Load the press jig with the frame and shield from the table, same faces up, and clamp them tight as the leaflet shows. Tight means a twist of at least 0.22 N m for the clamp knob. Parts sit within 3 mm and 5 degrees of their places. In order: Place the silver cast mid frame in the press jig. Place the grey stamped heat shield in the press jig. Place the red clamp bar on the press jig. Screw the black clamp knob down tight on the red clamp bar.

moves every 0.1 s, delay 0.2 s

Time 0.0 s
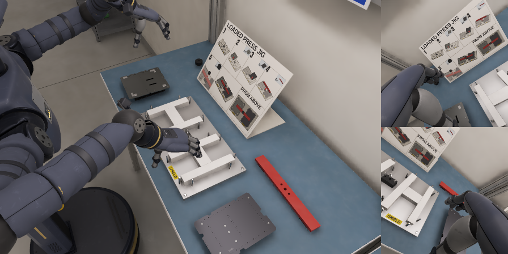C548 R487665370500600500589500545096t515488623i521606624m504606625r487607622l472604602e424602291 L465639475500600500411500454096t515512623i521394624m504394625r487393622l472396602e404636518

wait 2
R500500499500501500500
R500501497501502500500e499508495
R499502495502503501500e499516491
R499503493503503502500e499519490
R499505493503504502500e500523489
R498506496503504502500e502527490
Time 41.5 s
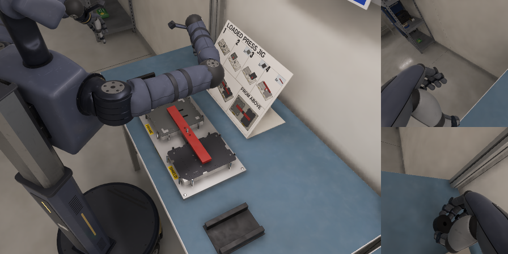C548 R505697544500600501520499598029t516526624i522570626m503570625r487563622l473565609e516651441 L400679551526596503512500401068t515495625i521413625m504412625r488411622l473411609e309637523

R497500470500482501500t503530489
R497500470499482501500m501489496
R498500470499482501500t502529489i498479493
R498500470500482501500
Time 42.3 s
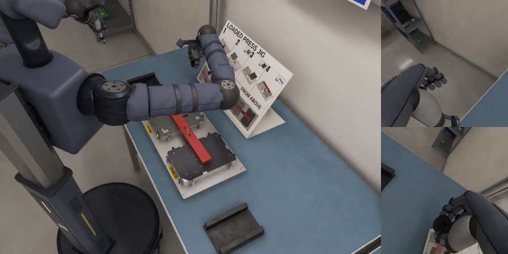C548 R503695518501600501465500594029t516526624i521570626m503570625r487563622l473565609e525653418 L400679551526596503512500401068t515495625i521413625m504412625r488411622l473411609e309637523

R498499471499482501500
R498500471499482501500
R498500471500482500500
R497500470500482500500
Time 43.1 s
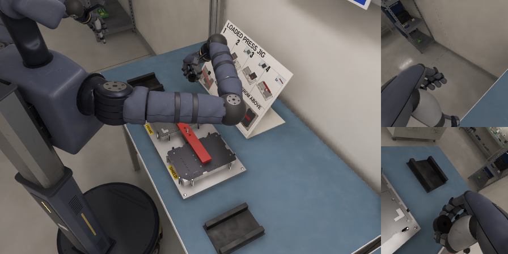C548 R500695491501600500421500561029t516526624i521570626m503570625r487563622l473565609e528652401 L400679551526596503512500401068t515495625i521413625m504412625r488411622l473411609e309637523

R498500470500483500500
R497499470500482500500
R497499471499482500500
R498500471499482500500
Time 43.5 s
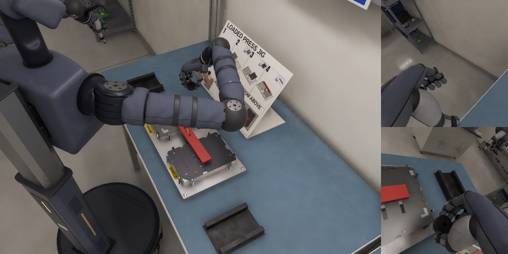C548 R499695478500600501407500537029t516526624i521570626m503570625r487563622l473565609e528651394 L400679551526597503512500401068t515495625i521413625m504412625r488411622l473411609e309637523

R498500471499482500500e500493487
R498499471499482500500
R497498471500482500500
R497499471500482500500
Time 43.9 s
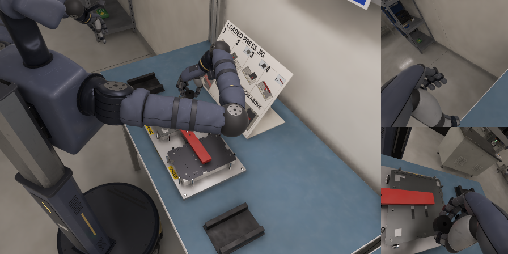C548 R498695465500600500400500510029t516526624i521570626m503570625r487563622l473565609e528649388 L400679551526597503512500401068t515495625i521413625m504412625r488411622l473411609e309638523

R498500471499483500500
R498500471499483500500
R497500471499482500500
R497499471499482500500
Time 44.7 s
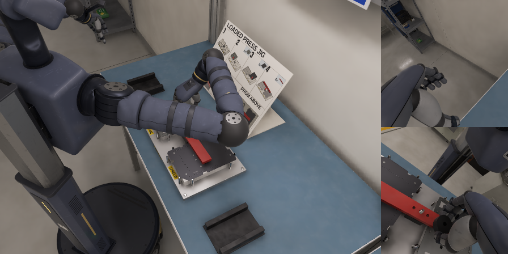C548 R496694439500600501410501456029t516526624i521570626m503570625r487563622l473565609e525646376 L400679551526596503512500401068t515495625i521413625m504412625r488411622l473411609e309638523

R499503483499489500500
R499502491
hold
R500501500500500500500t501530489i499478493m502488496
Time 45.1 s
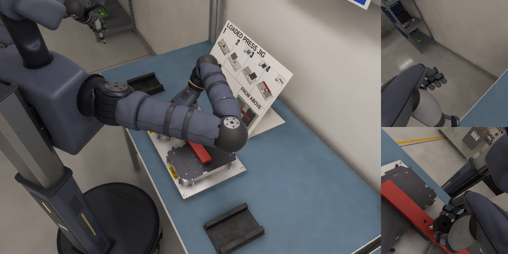C548 R495696429500600500423500437029t516526624i521570626m503570625r487563622l473565609e524644371 L400679551526596503512500401068t515495625i521413625m504412625r488411622l473411609e309638523

hold
hold
R503502501
R505505502
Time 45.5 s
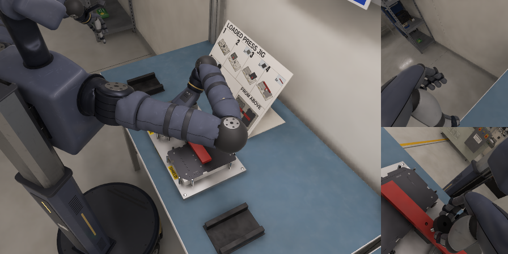C548 R494696428500600500423500436029t515526624i522570626m504570625r487563622l473565609e524644371 L400679551526597503512500401068t515495625i521413625m504412625r488411622l473411609e309638523

R503507502t503529490
R501506501
R500505500
R500506500
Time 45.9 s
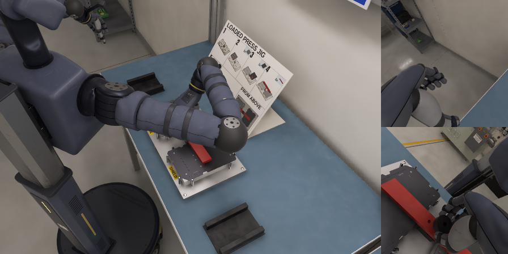C548 R496698429500600500423500436029t514526624i522569626m504570625r487563622l473565609e524645371 L400679551526597503512500401068t515495625i521413625m504412625r488411622l473411609e309638523

R500506500
R500504500i498480494
hold
hold
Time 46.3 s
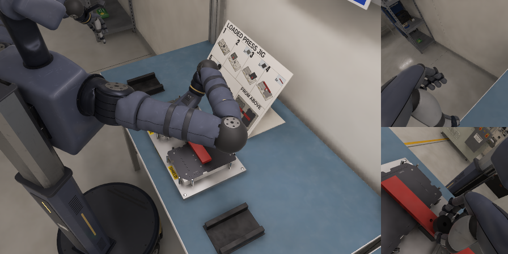C548 R496701428500600500423500436029t514525624i522569626m504570625r487563622l473565609e524645372 L400679551526596503512500401068t515495625i521413625m504412625r488411622l473411609e309638523

R500502500500519500500
R500502500500539500500
R500502499501545500500
R500502499501545500500t504530489i498479493
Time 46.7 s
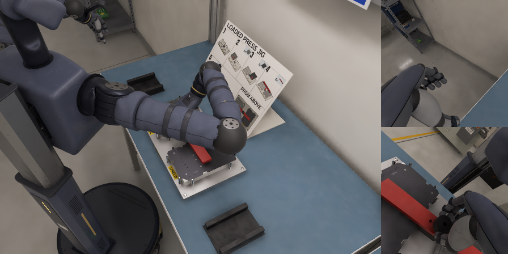C548 R496701428500600499408500460029t515525624i522569626m505570625r487563622l473565609e522642365 L400679551526596503512500401068t515495625i521413625m504412625r488411622l473411609e309638523

R500502499500546500500
R500502499500546500500
R501502499500546500500
R501502499500546500500t504524493i498484496m500491497
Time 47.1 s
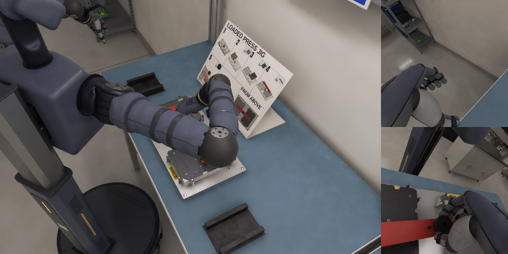C548 R495701428500600500402500519029t515525624i522569625m505570625r487563622l473565609e515635354 L400679551526596503512500401068t515495625i521413625m504412625r488411622l473411609e309638523

R500502499500546499500t501508498i499494499m500497499e469478471
R500502499501543499500t500499500i500501500m500501500r500501500l500501500
R499501503501526500500t500498500i500502500m501502500r500503500l500503500
R498501506500509500500t500497500i500503500m501503500r500504500l500504500
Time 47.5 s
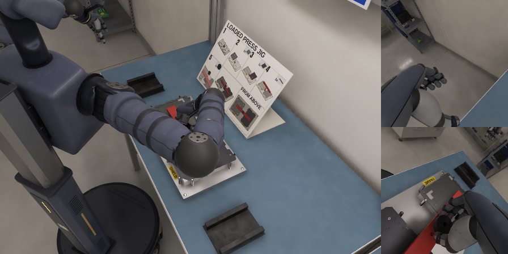C548 R495701428500600499436501577031t515524624i522570626m504570625r487563622l473565609e503625341 L400679551526596503512500401068t515495625i521413625m504412625r488411622l473411609e309638523

R497500509t500497500i500504500m500504500r500505500l500505500
R494500508500499500500t500491500i500509500m500510500r500514500l500515500
R485500504501494500500t500493499m499507500r500514500
R478500501501488500500i499505499l500510500
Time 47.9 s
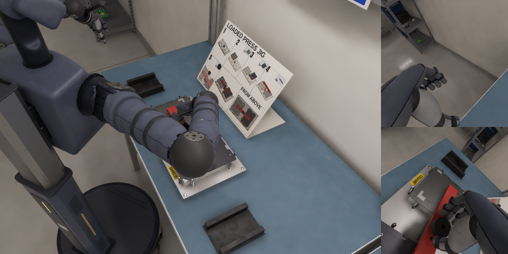C548 R494701430500600500449501586044t515515624i522574626m505574625r487568622l473570609e500621339 L400679551526597503512500401068t515495625i521413625m504412625r488411622l473411609e309637523

R476500504500485501500t502502500
R480500510500485501500t502505500i499500500
R489500517500484500500t500507500
R498500520500484500500t498509500
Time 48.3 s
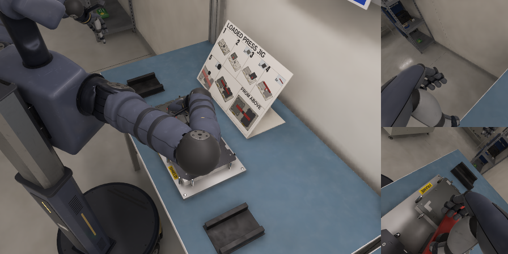C548 R486701432500600500435500576060t517506624i521580625m504580625r487580622l472583609e503623341 L400679551526596503512500401068t515495625i521413625m504412625r488411622l473411609e309637523

R509500516501484500500t492509500
R519501508501484500500
R522502497500484500500t488496501
R520502487500484500500t491489501
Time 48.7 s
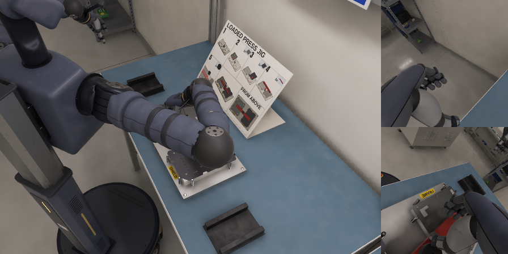C548 R486701438500600500417500556040t519525623i521580626m504580625r487581622l472583609e513632351 L399679551526596503512500401068t515495625i521413625m504412625r488411622l473411609e309637523

R512501479500484500500t497486502
R503501474500485500500t501488501
R493500475500485500500t505492501
R485500479500485500500t508497501
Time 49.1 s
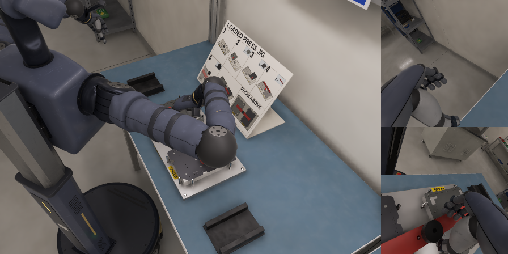C548 R492701433500600500407500538051t506514624i521580626m504580625r487581622l472583609e513632352 L400679551526597503512500401068t515495625i521413625m504412625r488411622l473411609e309637523

R480500487499485500500t508502501
R478500495499484501500t508507500
R480500506500484501500t504510500
R486500514500485500500t500512500
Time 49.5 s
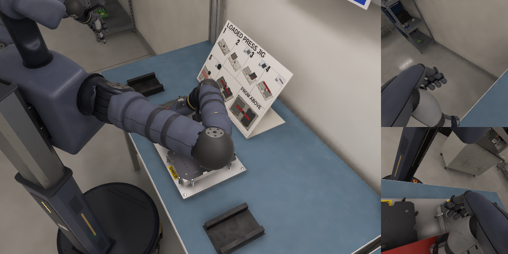C548 R486701425501600500401501516062t516503625i521580626m504580625r487581622l473583609e511630349 L400679551526597503512500401068t515495625i521413625m504412625r488411622l473411609e309637523

R497500518500485500500t495510500
R508500518500484500500
R518501512500484500500t490497500
R524502503500484500500t490490500
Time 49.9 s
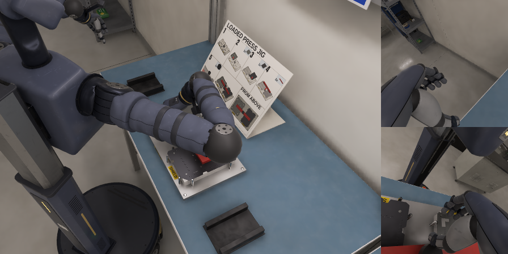C548 R481701429500600500400500493043t523523624i521580626m504580625r487581622l473583609e518637358 L400679551526596503512500401068t515495625i521413625m504412625r488411622l473411609e309637523

R525502492500484500500t494483501
R521502483500485500500t500482501
R513501476500485500500t507486501
R503500474500485500500t510494501
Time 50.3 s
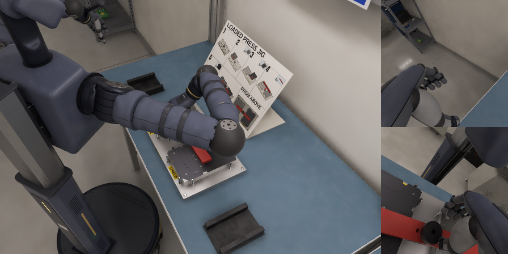C548 R490701430500600500405500469049t505516623i521580626m504580625r487581622l472583609e521641365 L400679551526596503512499401068t515495625i521413625m504412625r488411622l473411609e309637523

R493500477499485500500t510500501
R485500482499485500500t508505501
R482500492500485500500t504508500
R481500501500485500500t500511500
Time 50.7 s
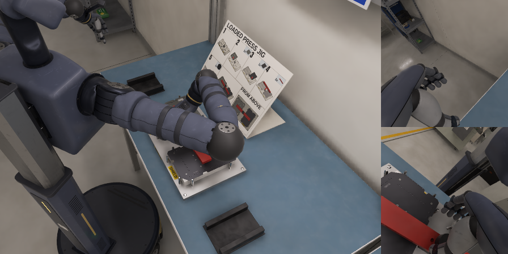C548 R490702420500600500415500448063t517502624i521580626m504580625r487581622l473583609e519638361 L400679551526597503512500401068t515495625i521413625m504412625r488411622l473411609e309637523

R487500511500484500500t495510500
R495500519500484500500t493506500
R506501521500484500500t491498501
R516502519500484500500t488491501 L500501502
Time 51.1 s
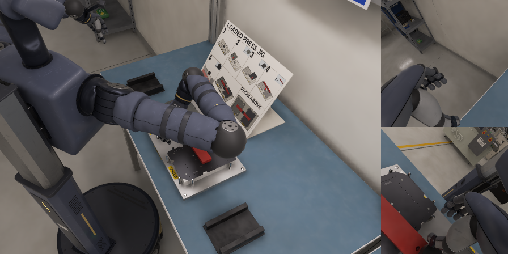C548 R484701420500600500428500430044t525521623i521580626m504580625r487581622l473583609e522642366 L400679550526596503512500401068t515495625i521413625m504412625r488411622l473411609e309637523

R524502511500485500500t491483502 L502501501
R528502501500485500500t497480502
R526502490500485500500t505484501
R519501482500485500500t509492501
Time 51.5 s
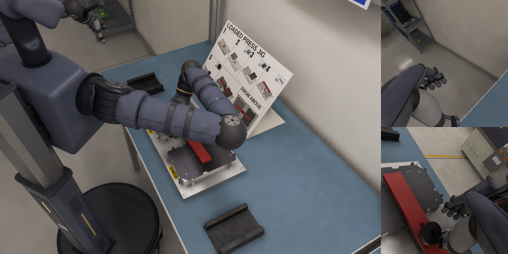C548 R492702426500600500450500414052t504513623i521580626m504580625r487581622l473583609e525648376 L400679551526596503512499401068t515495625i521413625m504412625r488411622l473411609e309637523

R509500477500485499500t511499501
R501499477500485499500t509506501
R492500482499485500500t505511501
R485500488499485500500t500514500
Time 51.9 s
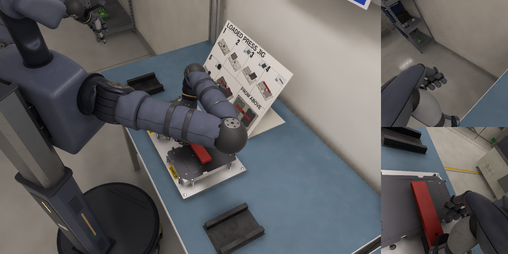C548 R497702419500600501468501405066t516499624i521580626m504580625r487581622l473583609e524645371 L400679551526597503512500401068t515495625i521413625m504412625r488411622l473411609e309637523

R483500499500485500500t495513500
R484500509500486500500t493508500e508508523
R490501517500486500500t491501500e510501530
R499501522500484500500t490494500e509496533
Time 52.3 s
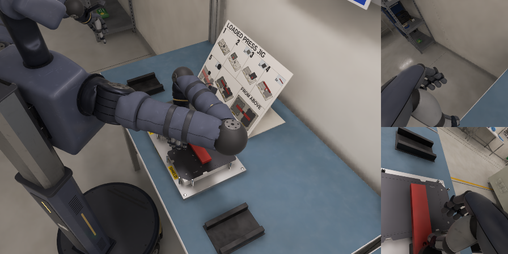C548 R492702415500600500488500401046t524520624i521580626m504580625r487581622l473583609e523645370 L400679550526597503512500401068t515495625i521413625m504412625r488411622l473411609e309637523

R510501523500484500500t492489500e507492527
R518501519500485500500t497486501e504488518
R517501512500489500500t504487501e502490509
R510500505t509492501e501495503
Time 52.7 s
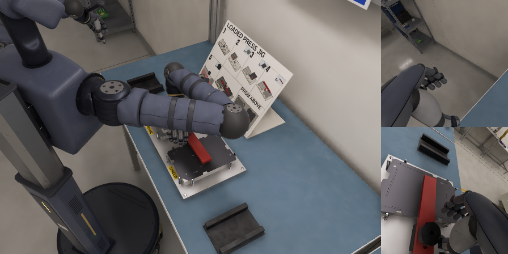C548 R492702423500600500512500401046t506519623i521580626m504580625r487581622l473583609e527644382 L400679551526596503512500401068t515495625i521413625m504412625r488411622l473411609e309637523

Rt510498501
Rt508501501
Rt506503501
R505500499500505499500t504505501
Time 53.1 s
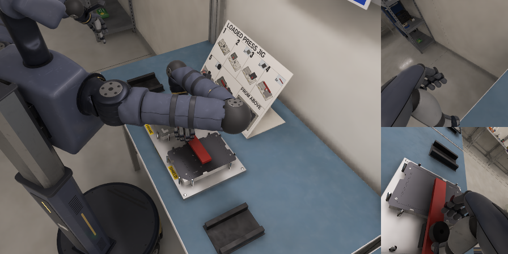C548 R496702425500600500519500402059t513507624i521580626m504580625r487581622l473583609e527641384 L400679551526597503512500401068t515495625i521413625m504412625r488411622l473411609e309637523

R513500497500512500500t503506500
R514501490500517500500t501508500
R509501481500518500500t500508500
R497500476500518500500t499505500
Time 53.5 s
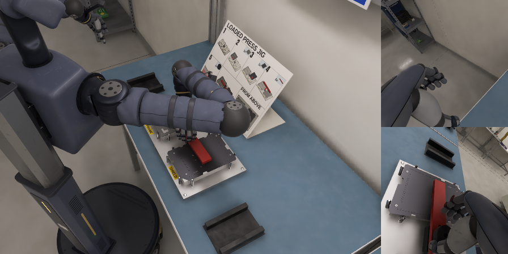C548 R500702423500600500503500400055t518511625i521580626m504580625r487581622l473583609e526641379 L400679551526596503512500401068t515495625i521413625m504412625r488411622l473411609e309637523

R485499477500518500500t498502500
R477499486500513500500t498499500
R474500497t498498500
R478501508500496500500t497498500
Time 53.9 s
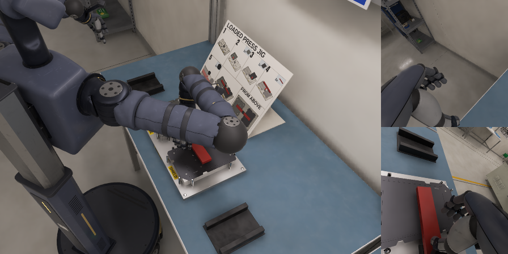C548 R495702414500600500478500402050t517515625i521580626m504580625r487581622l473583609e523642368 L400679551526596503512500401068t515495625i521413625m504412625r488411622l473411609e309637523

R486501518500488500500t495496500
R498500525500483500500t496494500
R511500526500481500500t498497500i500499500m500499500r500499500
R517501523500481501500t502510500i500491500m500491500r500491500l500491500e505496524
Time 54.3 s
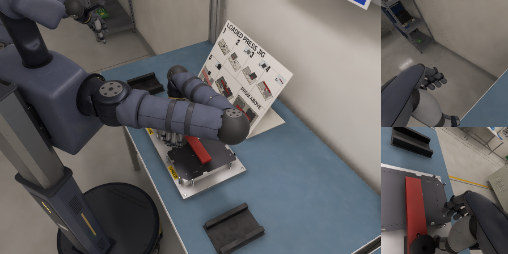C548 R489702420501600500492500400049t513516624i521580626m504580625r487581622l473583609e527642380 L400679551526596503512500401068t515495625i521413625m504412625r488411622l473411609e309637523

R518501520500482500500i500488500m500488500r500488500l500489500
R513500513500487499500t504499500i500487500m500488500r500488500l500489500
R506500505500494500500t505502500i500500499m500501500r500495500l500495500
Rt503508498i500499499m500503500
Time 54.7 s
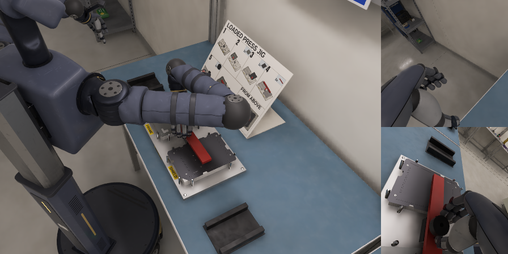C548 R495702428500600500516500401035t511521625i521571626m504571625r487571622l472574609e528641388 L400679551526596503512500401068t515495625i521413625m504412625r488411622l473411609e309637523

Rt502516497i500496498m500501499
R500500500500509500500t501518496i500492499m500496499r500499500l500498500
R500500499500523500500t501513497i500494499m500497499
R500500498500536500500t502514497i499492498m500497499
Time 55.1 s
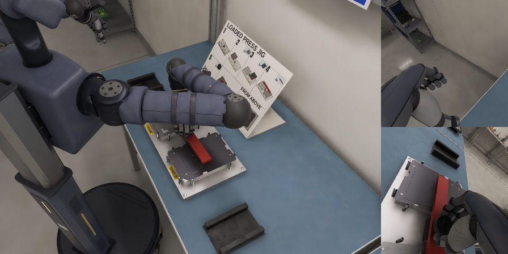C548 R496702429500600500517500401032t515524624i521570625m504572625r487568622l472570609e528641389 L400679551526597503512500401068t515495625i521413625m504412625r488411622l473411609e309637523

R500500497500545500500t503516496i499491498m500496499
R500500498500550500500
R499500498500551500500t504519495i499490498
R499500498500551500500t505521494i499489497m501495498
